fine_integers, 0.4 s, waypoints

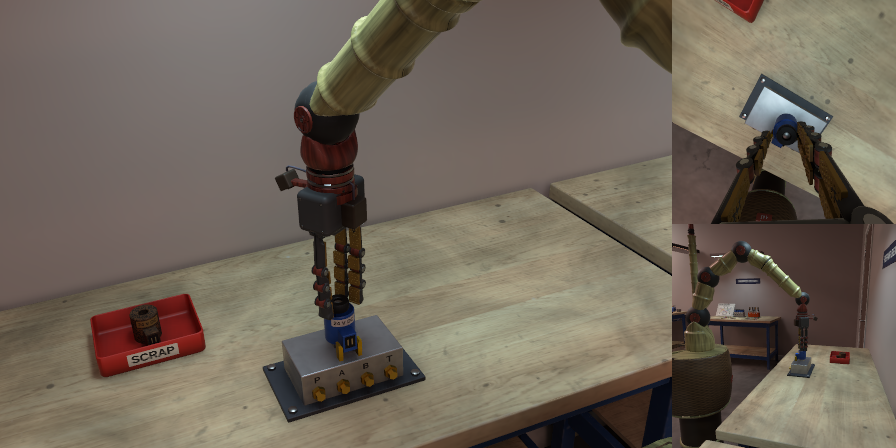R 621 -8 149, 0 1 -100, 21 -98 -1, 43. Camera -47 555 720, 68 -58 -46, -67 -74 -5
62083,-774,14855,-31151,-3299,15,4342

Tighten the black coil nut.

62139,-963,14929,-31128,-3329,12,4345
